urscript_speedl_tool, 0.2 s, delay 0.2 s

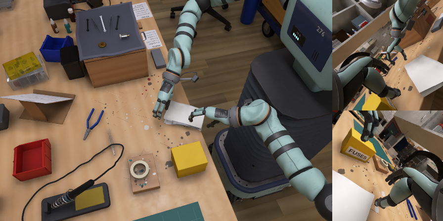R -23 790 534, -15 95 -28, -46 -31 -83, 51, tips 13 7 105, 18 71 106, 3 70 106. L 110 752 467, -44 89 10, 87 45 -19, 55, tips 12 -6 104, 18 -74 105, 4 -73 105. Camera 1602, -1 83 56, 100 1 0

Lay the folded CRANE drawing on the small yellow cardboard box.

speedl(in_tool([0.053, -0.152, -0.072, -0.63, 0.10, -0.16]), a=5) # right
rq_move(124) # right
set_thumb([0.000, -0.009, 0.000]) # right
set_index([0.000, 0.001, 0.000]) # right
set_middle([0.000, 0.008, 0.000]) # right
speedl(in_tool([0.002, 0.000, -0.001, 0.00, 0.00, 0.00]), a=5) # left
rq_move(79) # left
set_thumb([0.000, 0.000, 0.000]) # left
set_index([0.000, 0.000, 0.000]) # left
set_middle([0.000, 0.000, 0.000]) # left
